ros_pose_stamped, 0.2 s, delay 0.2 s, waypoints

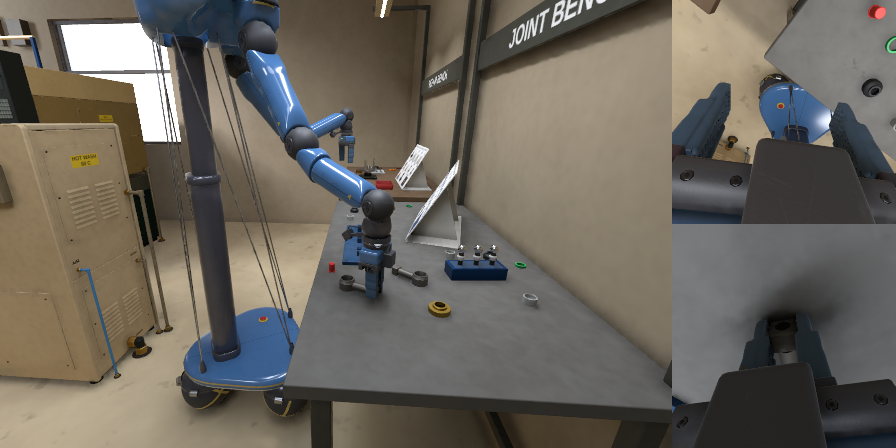R 228 -706 16, 0 0 -100, -82 -58 0, 24. L 601 213 232, 0 0 -100, 0 -100 0, 94. Base. Camera -152 -1298 424, 40 86 -31, 91 -42 0
right_pose: {position: {x: 0.2279, y: -0.7055, z: 0.0156}, orientation: {x: 0.888, y: -0.460, z: 0.001, w: 0.001}}
right_gripper: {position: 0.0237}
left_pose: {position: {x: 0.6011, y: 0.2131, z: 0.2321}, orientation: {x: -1.000, y: 0.000, z: 0.000, w: 0.000}}
left_gripper: {position: 0.0940}
base: {forward: 0.0000, left: 0.0000, turn_left: 0.000}

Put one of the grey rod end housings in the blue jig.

right_pose: {position: {x: 0.2298, y: -0.6993, z: 0.0313}, orientation: {x: 0.836, y: -0.548, z: 0.001, w: 0.002}}
right_gripper: {position: 0.0003}
left_pose: {position: {x: 0.6014, y: 0.2132, z: 0.2318}, orientation: {x: -1.000, y: 0.000, z: 0.000, w: 0.000}}
base: {forward: 0.0002, left: -0.0001, turn_left: 0.001}
